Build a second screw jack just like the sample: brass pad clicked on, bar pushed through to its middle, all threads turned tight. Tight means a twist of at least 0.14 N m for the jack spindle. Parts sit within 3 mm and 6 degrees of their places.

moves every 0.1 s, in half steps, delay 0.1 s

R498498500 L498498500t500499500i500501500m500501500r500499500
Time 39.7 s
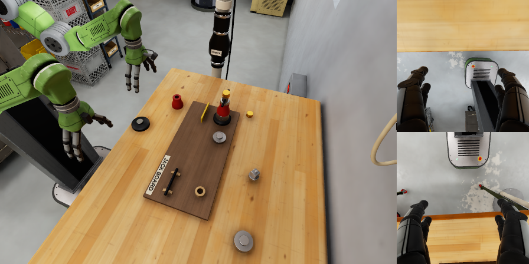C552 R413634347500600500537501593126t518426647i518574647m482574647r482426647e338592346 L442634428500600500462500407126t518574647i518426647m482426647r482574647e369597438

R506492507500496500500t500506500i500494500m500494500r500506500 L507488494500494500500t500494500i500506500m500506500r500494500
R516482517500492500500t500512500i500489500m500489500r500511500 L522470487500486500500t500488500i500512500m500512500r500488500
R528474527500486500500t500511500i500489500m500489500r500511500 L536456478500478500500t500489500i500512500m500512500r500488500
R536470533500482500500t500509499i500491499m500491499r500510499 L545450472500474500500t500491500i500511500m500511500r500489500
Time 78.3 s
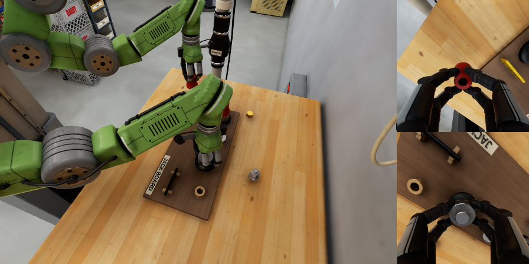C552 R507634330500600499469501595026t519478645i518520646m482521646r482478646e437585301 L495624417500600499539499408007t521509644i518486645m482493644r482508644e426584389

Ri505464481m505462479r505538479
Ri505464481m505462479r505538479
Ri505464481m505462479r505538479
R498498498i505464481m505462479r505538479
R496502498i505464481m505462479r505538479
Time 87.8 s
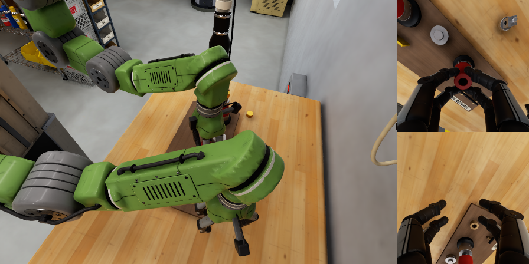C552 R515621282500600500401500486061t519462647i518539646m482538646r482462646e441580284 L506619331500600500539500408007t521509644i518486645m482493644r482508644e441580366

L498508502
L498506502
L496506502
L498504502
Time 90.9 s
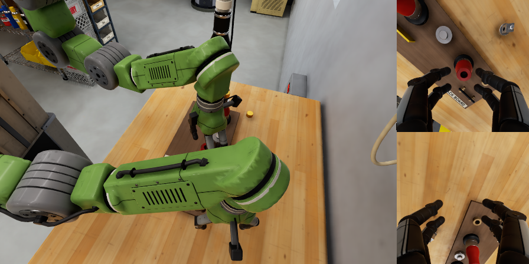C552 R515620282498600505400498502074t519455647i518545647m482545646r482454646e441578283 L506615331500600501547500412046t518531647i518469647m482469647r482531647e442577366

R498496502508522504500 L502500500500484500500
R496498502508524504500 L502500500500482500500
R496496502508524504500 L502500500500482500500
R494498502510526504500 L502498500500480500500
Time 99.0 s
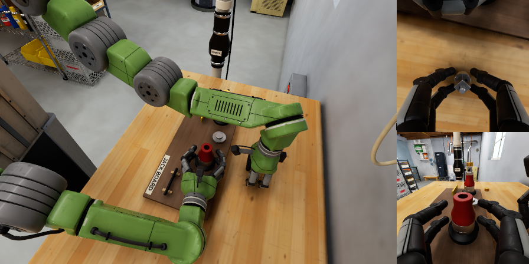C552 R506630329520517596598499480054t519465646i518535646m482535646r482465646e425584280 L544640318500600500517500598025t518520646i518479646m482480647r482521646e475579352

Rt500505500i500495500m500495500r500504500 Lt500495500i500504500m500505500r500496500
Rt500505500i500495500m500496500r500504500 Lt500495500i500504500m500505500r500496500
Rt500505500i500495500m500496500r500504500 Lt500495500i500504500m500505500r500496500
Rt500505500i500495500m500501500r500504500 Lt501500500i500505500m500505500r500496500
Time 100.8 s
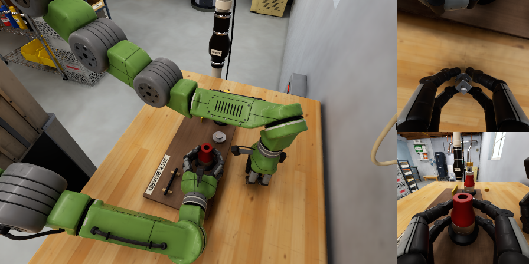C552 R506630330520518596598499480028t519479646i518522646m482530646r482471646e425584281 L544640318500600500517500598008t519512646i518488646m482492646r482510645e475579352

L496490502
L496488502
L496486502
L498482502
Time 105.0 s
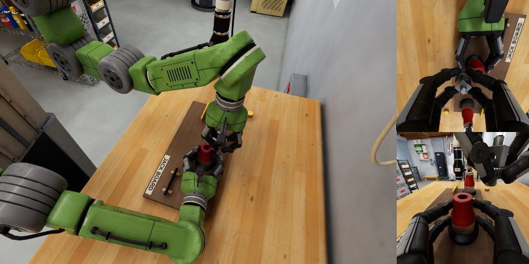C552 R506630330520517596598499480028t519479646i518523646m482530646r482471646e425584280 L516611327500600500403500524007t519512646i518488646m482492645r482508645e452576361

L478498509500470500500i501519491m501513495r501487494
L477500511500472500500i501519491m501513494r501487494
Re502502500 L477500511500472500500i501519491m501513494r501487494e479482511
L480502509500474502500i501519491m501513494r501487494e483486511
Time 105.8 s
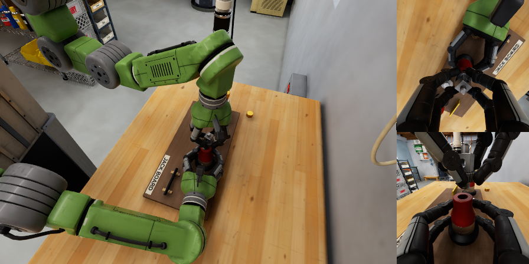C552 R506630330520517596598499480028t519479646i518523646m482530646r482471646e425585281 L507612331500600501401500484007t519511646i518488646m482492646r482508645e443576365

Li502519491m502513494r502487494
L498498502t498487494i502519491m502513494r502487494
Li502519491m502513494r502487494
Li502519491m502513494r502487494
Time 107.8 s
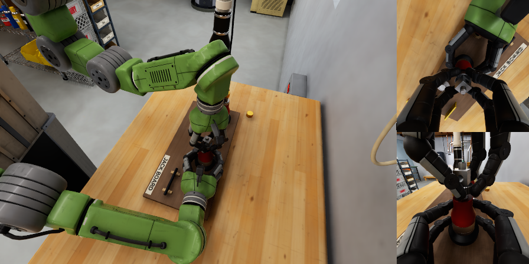C552 R506630330520518596598499480027t519479646i518523646m482530646r482472646e425585281 L507616331501600500402501480006t519511646i518489645m482492646r482508645e442580365

Li502519491m502513494r502487494
Li502519491m502513494r502487494
Li502519491m502513494r502487494
Li502519491m502513494r502487494
L496508502500520502500i502519491m502513494r502487494
L496508500500556502500i502519491m502513494r502487494
L498508500502584500500i502519491m502513494r502487494
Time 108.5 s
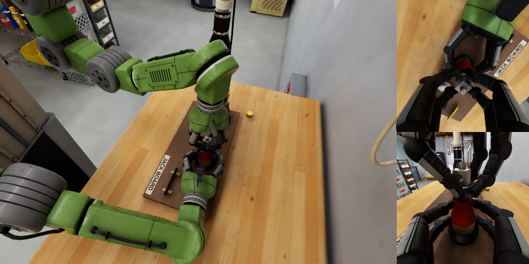C552 R506630330520518596598499480027t519479646i518523646m482530646r482472646e425585281 L507616331500600500400500490006t519511646i518489645m482492646r482508645e442580365

L496508500502596500500i502519491m502513494r502487494
Rr500512497 L496508500500598502500i502518491m502513494r502487494
L496508500500596502500i502519491m502513494r502487494
Ri500486496m500486497r500513497 L496508502502596502500i502519491m502513494r502487494e496498500
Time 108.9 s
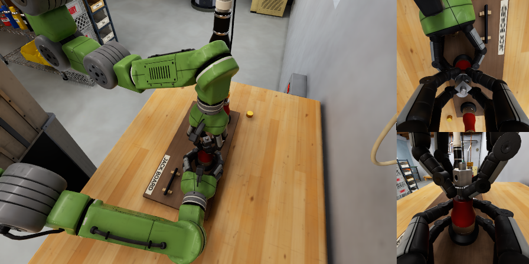C552 R506630330520518596598499480027t519479646i518523646m482530646r482472646e425585281 L507616331501600500412501548006t519511646i518489645m482492646r482508645e442577366

Ri500487496m500487497r500512497 L496508502502596500500i502518491m502513494r502487494e498506498
L496508502500598500500i502518491m502513494r502487494e498506500
L496508502500598502500i502518491m502513494r502487494e498502500
L496508502502596502500i502518491m502513494r502487494e500502498
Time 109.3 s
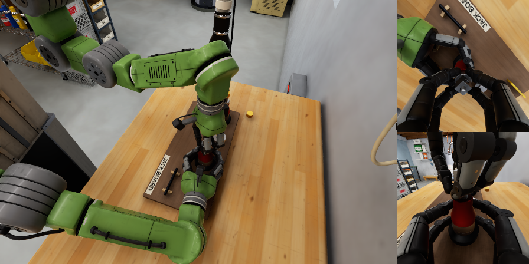C552 R506630330520518596598499480028t519479646i518523646m482530646r482472646e425585281 L507616330501600500471500596006t519511645i518489645m482492646r482508645e441576366

L496508502502596500500i502519491m502513494r502487494e498506498
L496506502502598500500i502519491m502513494r502487494e498504500
L496506504502596500500i502518492m502513494r502487494e498504500
L496508504500596502500i502518492m502513494r502487494e500506500
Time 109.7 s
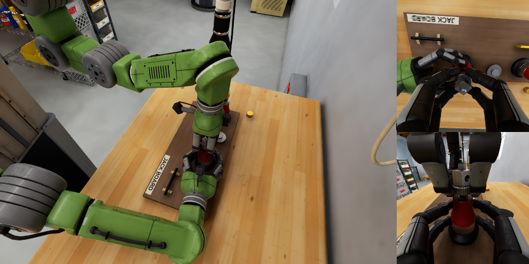C552 R506630330520518596598499480028t519479646i518523646m482530646r482472646e425585281 L507616330501600500540499592006t519511645i518489645m482492646r482508645e441576366

L496508504500596502500i502518492m502513494r502487494e500504500
L498506504500576500500i502518492m502513494r502487494e498504500
L498506504502540500500i502519491m502513494r502487494
Li502519491m502513494r502487494
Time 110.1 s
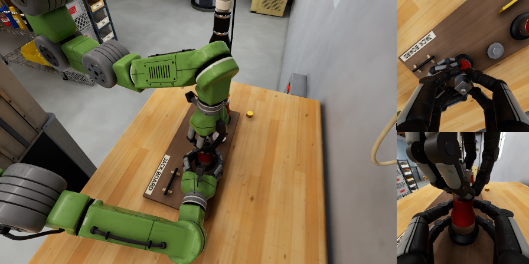C552 R506630330520518596598499480028t519479646i518523646m482530646r482472646e425585281 L507617330501600500584500554006t519511645i518489645m482492646r482508645e441576366

Li502519491m502513494r502487494
Li502519491m502513494r502487494
L498506504500518500500i502519491m502513494r502487494
Re502498500 L498508504500552500500i502519492m502513494r502487494e500508500
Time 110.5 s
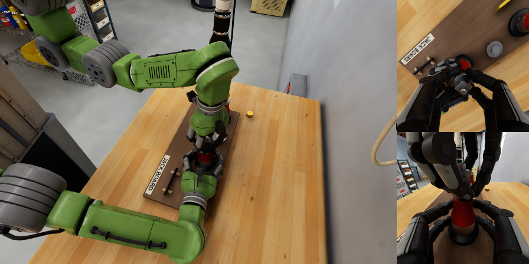C552 R506630330520518596598499480028t519479646i518523646m482530646r482472646e425585281 L507617330500600500586499552006t519511645i518489645m482492646r482508645e442575366

L496508504500576500500i502519492m502513494r502487494e500508500
L496508502500586500500i502519491m502513494r502487494e498504500
L496508502502588502500i502519491m502513494r502487494e498504500
L496506502502588502500i502519491m502513494r502487494e500506500
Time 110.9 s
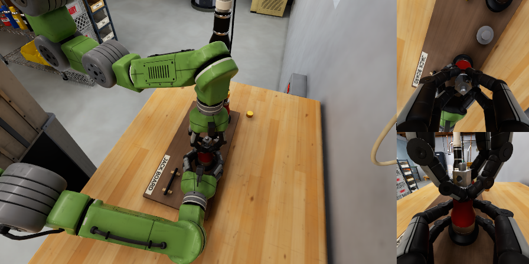C552 R506630330520518596598499480028t519479646i518523646m482530646r482472646e425585281 L506617331501600500600499500006t519511645i518489645m482492646r482508645e441576366

L496506502500586500500i502518491m502513494r502487494
Re502498500 L496506504500586500500i502518491m502513494r502487494e500506502
Re502496500 L496506504500586502500i502518491m502513494r502487494e502510500
L498506502500586502500i502518492m502513494r502487494
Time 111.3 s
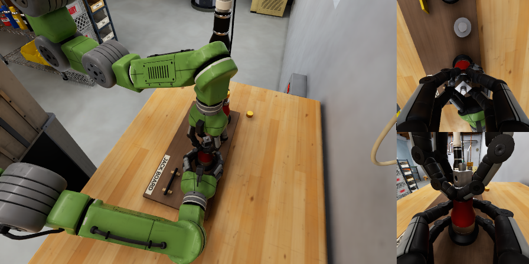C552 R506630330520518596598499480028t519479646i518523646m482530646r482472646e425585281 L506617331501600500581500442006t519511645i518489645m482492646r482508645e441576366

L498506502500588500500i502518492m502513494r502487494
L498506502500588500500i502518492m502513494r502487494
L498506502502588500500i502518492m502513494r502487494
L498506502502586500500i502519492m502513494r502487494
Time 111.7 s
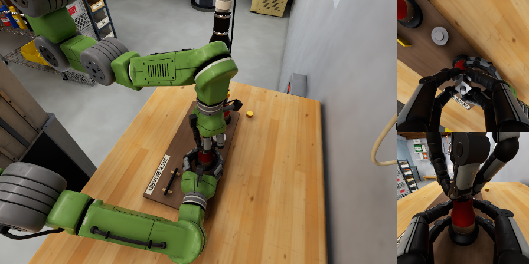C552 R506630330520518596598499480028t519479646i518523646m482530646r482472646e425584280 L506617331500600500539500408006t519511645i518489645m482492646r482508645e441574366

Rr500512498 L498506502500586500500i502519492m502513494r502487494
L498506502500588502500i502519491m502513494r502487494
L498506502500588502500i502519491m502513494r502487494
L498506502500588500500i502519491m502513494r502487494
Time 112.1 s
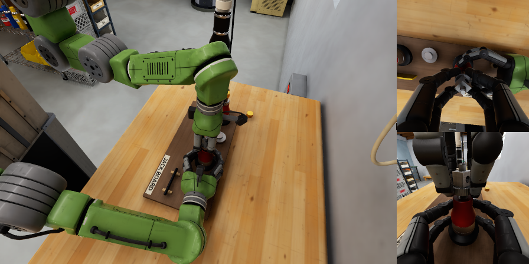C552 R506630330520518596598499480028t519479646i518523646m482530646r482472646e425584280 L507617331500600500477500403007t519511645i518489645m482492646r482508645e440572367

Rt500510496i500485495m500486497r500514497 L498506502500568500500i502519491m502513494r502487494
Rt500509497i500487496m500488498r500512497 L498506502502534500500i502519491m502513494r502487494
Li502519491m502513494r502487494
L498506502500502502500i502518491m502513494r502487494
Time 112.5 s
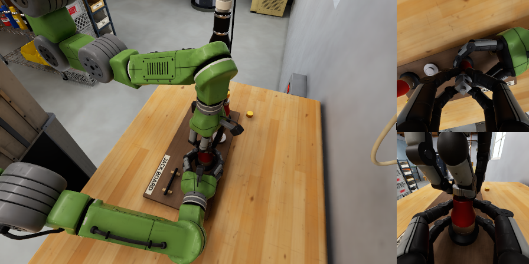C552 R506630330520518596598499480027t519479646i518523646m482530646r482472646e425584280 L507617331501600500436501423006t519511645i518489645m482492646r482508645e440572367

Li502518491m502513494r502487494
Li502518492m502513494r502487494
L498504502i502518492m502513494r502487494
Re502498500 L498502502i502518492m502513494r502487494e502512498
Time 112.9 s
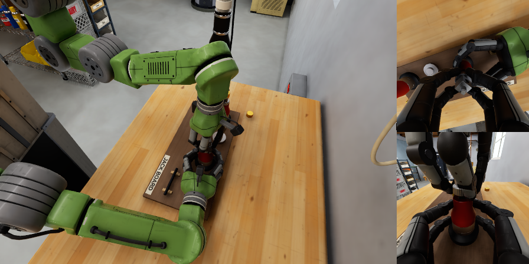C552 R506630330520518596598499480028t519479646i518523646m482530646r482472646e425584280 L507617331500600500436500423006t519511645i518489645m482492646r482508645e440572367

L498500502i502518492m502513494r502487494e504510498
Re502498500 L498496502i502518492m502513494r502487494e502508498
Li502518492m502513494r502487494
Li502519491m502513494r502487493
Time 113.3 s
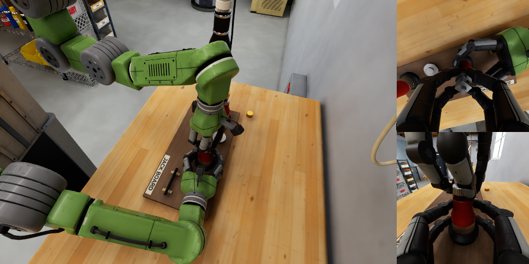C552 R506630330520518596598499480028t519479646i518523646m482530646r482471646e425584280 L507617331500600500436500424007t519511646i518489645m482492646r482508645e441574366

Li502519491m502513494r502487493
Li502519491m502513494r502487493
Li502518491m502513494r502487494
Lt499493497i501510496m501507497r501493497
Lt500500501i500501500m500501500r500499500
Lt500501500i500499500m500499500r500501500
Lt500501500i500499500m500498500r500501500
Lt499502499i500498499m500498499r500502499
Lt499503499i500497499m500497499r500502499
Lt499507500i500492500m500489500r500509500
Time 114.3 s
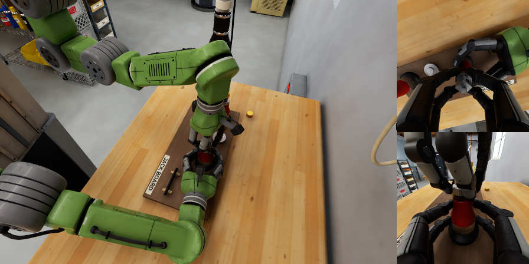C552 R506630330520518596598499480028t519479646i518523646m482530646r482472646e425584280 L507616331500600500436500424011t520514646i518486646m482490646r482511646e441574366

L496498500t499508501i500491501m500487501r500511501
Lt499508501i500495501m500492501r500512501
Lt500501501i500499501r500505501
Lr500500501
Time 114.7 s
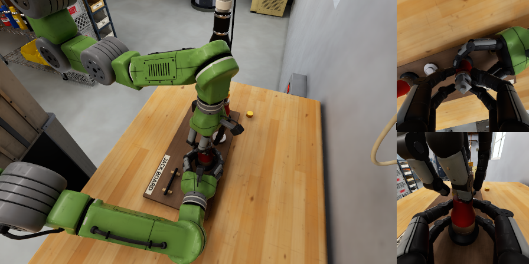C552 R506630330520518596598499480028t519479646i518523646m482530646r482472646e425584280 L507616331500600500436500424028t518522646i518479646m482479646r482521646e441574366

Lt500497500
Lr500498500
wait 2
R498500502 L498500500
Re506500498 Le500498500
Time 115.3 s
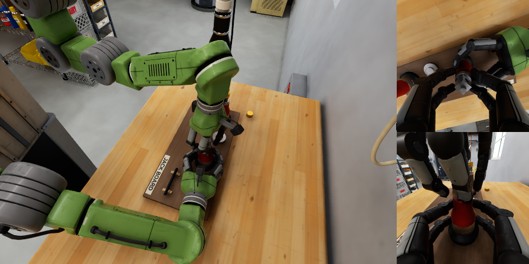C552 R506630330520518596598499480028t519479646i518523646m482530646r482472646e425584280 L507616331500600500436500424025t518520647i518479647m482479646r482521647e441574366

Re508496498 L498500502e500496500
Re510488498 Le500494500
hold
hold
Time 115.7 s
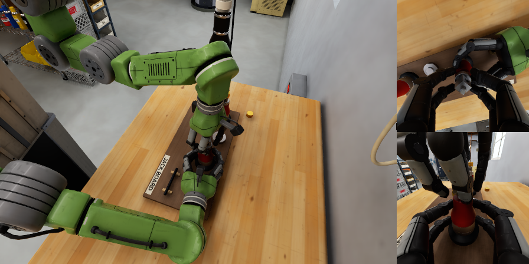C552 R506630330520518596598499480028t519479646i518523646m482530646r482472646e426583280 L507617331500600500436500424025t518520647i518479647m482479646r482521647e441573366

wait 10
R498502502m500486497r500513497 L498500500
Rt500511496i500484495m500484496r500515496
R498500502t500512495i500482494m500482495r500517495
Rt500513495m500481495r500518495
hold
L498498502500498500500
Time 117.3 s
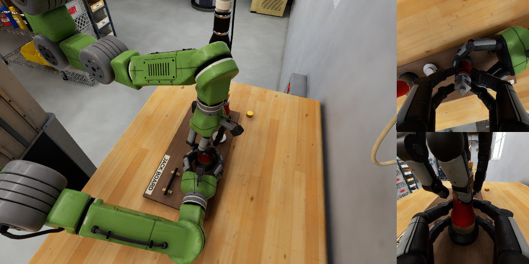C552 R506630330520518596598499480027t519479646i518522646m482529646r482472646e426582280 L507617331500600500436500424025t518520647i518479647m482479646r482521647e441573366

Re504502500 L498498500500466500500e506516496
L498500500500426500500
L498500500500404500500
L498500500500398500500
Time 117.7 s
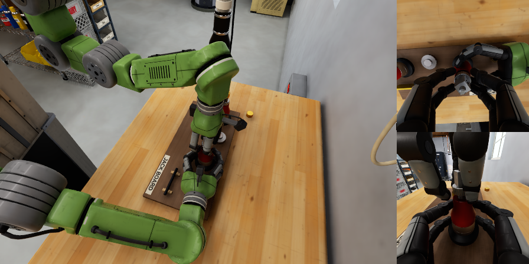C552 R506630330520518596598499480027t519479646i518522646m482529646r482472646e426582280 L507617331500600500466500406025t518520647i518479647m482479646r482521647e441576366

L498498500500396500500
L498498502500396500500e504508498
L498498502500398500500e502502500
L498500500500398500500e500500498
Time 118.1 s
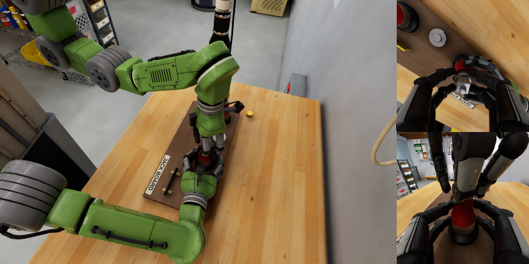C552 R506630330520518596598499480027t519479646i518522646m482529646r482472646e426582280 L506617331500600500540500408025t518520647i518479647m482479646r482521647e442579366

L498498500500398500500e502498498
L500498500502398500500e504498498
L500498500502398500500e504500498
L498500500500398500500e502498500
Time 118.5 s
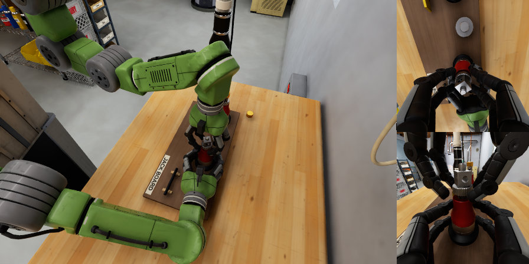C552 R506630330520518596598499480027t519479646i518522646m482529646r482472646e426582280 L506617331500600500587500452025t518520647i518479647m482479646r482521647e443579365

L498500502500398498500e500500500
L498500502500396500500e500500500
L498498502500398500500e504500500
L500498502500398500500e504498500
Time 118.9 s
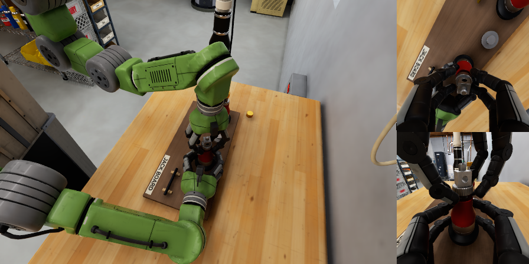C552 R506630330520518596598499480027t519479646i518522646m482529646r482472646e426582280 L506617331500600500594500533025t518520647i518479647m482479646r482521647e442579365

L500500502500396500500e504500500
L500498500500396500500e504500500
L498498502500398500500e504500500
L498498502500398500500e500500500
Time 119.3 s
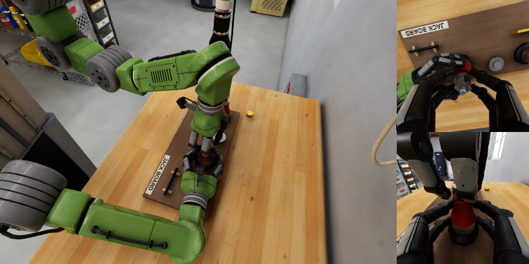C552 R506630330520518596598499480027t519479646i518522646m482529646r482472646e426582280 L507617330500600500546500589025t518520647i518479647m482479646r482521647e443579365

L498500502500396500500e502500500
L498500502500398500500e502500500
L498498502500398500500e502498500
L500498502500396500500e502500500
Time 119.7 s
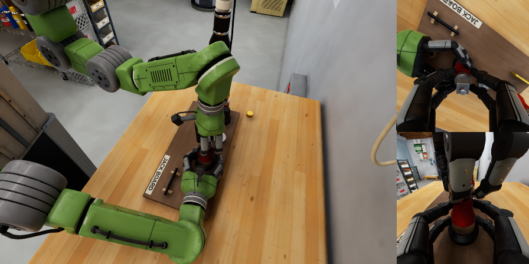C552 R506630330520518596598499480027t519479646i518522646m482529646r482472646e426582280 L507617331500600500473500596025t518520647i518479647m482479646r482521647e443579365

L498500500500398500500e502500500
L498500500500398500500e500500500
L498498502500398500500e502500500
L498498502500396500500e500502500
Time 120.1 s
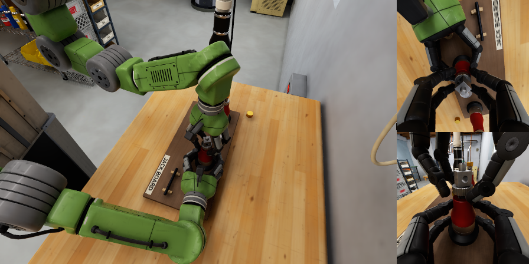C552 R506630330520518596598499480027t519479646i518522646m482529646r482472646e426582280 L507617330499600500420500560025t518520647i518479647m482479646r482521647e443579365

L496498502500396498500
L496498502500400498500
L498500502500432500500e504508498
L498500502500472500500
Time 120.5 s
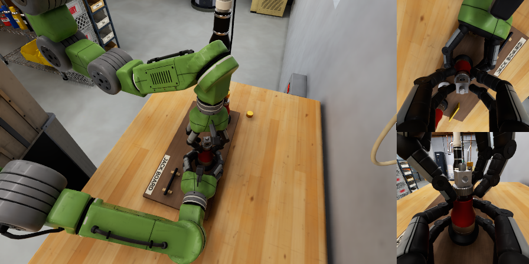C552 R506630330520518596598499480027t519479646i518522646m482529646r482472646e426582280 L507617331500600500402500482025t518520647i518479647m482479646r482521647e443581365

hold
L498500500500500500500
hold
hold
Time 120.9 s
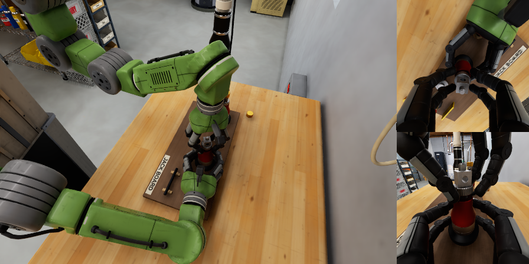C552 R506630330520518596598499480027t519479646i518522646m482529646r482472646e427582280 L507617331500600500403500476025t518520647i518479647m482479646r482521647e443581365

L498498502t500498500i500502500m500501500r500498500
Lt500495500i500505500m500505500r500495500
Lt500495500r500495500
Lt500495500i500505500m500505500r500495500
L500498500t500495500i500505500m500505500r500495500
